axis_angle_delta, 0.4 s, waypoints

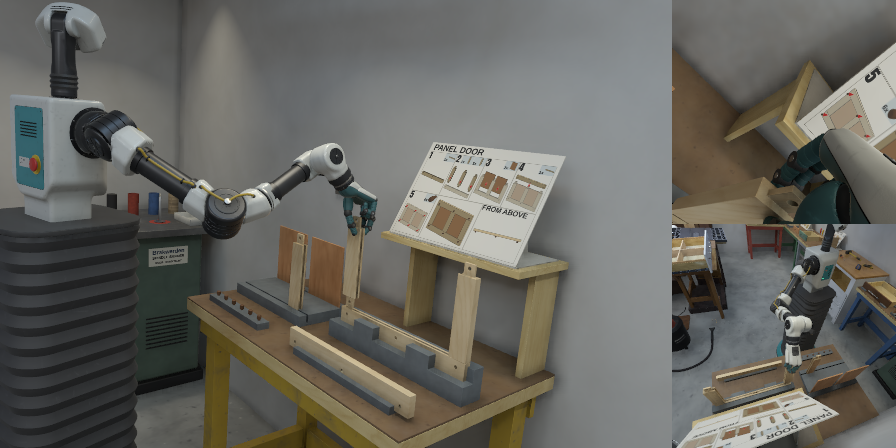R 494 -606 309, -5 -22 -97, 96 -27 1, 14, tips 14 26 124, 24 55 125, 6 56 126, -10 43 56, -22 41 51. Base. Camera -777 -1427 607, 80 57 -19, 59 -80 8

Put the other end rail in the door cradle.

position: 0.0 -0.2 0.0; gripper: 0.0; thumb: 0.1 1.3 -0.4; index: -0.2 -0.8 -0.3; middle: -0.1 -0.6 -0.3; ring: 0.0 0.0 0.0; little: 0.0 0.0 0.0
base: 0.0 0.1 0.0
